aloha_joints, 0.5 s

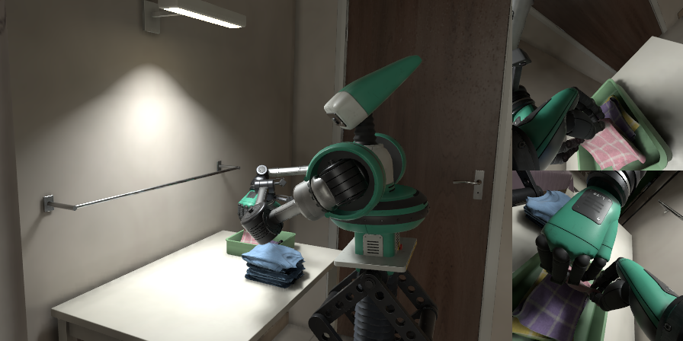R joints 73 58 -76 79 117 -70 -76, 507 -260 923, 1 3 -100, 5 100 3, 0, tips 15 36 125, 21 51 126, 4 50 126, -13 47 122, -28 49 109. L joints 60 -6 -69 75 -124 59 153, 425 -258 924, 22 -8 -97, 6 100 -7, 0, tips 13 -37 125, 21 -54 126, 4 -50 127, -12 -47 121, -27 -49 109. Torso joints 295. Base. Camera -242 1321 1414, 42 -90 -15, -91 -42 1
[1.054, -0.110, -1.212, 1.312, -2.164, 1.032, 2.665, 0.00, 0.013, -0.037, 0.125, 0.021, -0.054, 0.126, 0.004, -0.050, 0.127, -0.012, -0.047, 0.121, -0.027, -0.049, 0.109, 1.266, 1.019, -1.321, 1.385, 2.046, -1.227, -1.322, 0.00, 0.015, 0.036, 0.125, 0.021, 0.051, 0.126, 0.004, 0.050, 0.126, -0.013, 0.047, 0.122, -0.028, 0.049, 0.109, 0.295, 0.000, 0.000, 0.000]

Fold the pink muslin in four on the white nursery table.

[1.149, -0.192, -1.381, 1.154, -2.053, 0.847, 2.703, 0.00, 0.016, -0.056, 0.118, 0.020, -0.044, 0.122, 0.004, -0.042, 0.123, -0.012, -0.048, 0.122, -0.027, -0.049, 0.109, 1.225, 1.049, -1.318, 1.310, 2.077, -1.249, -1.439, 0.00, 0.017, 0.055, 0.118, 0.020, 0.041, 0.121, 0.005, 0.045, 0.123, -0.013, 0.048, 0.122, -0.028, 0.049, 0.109, 0.295, 0.000, 0.000, 0.000]
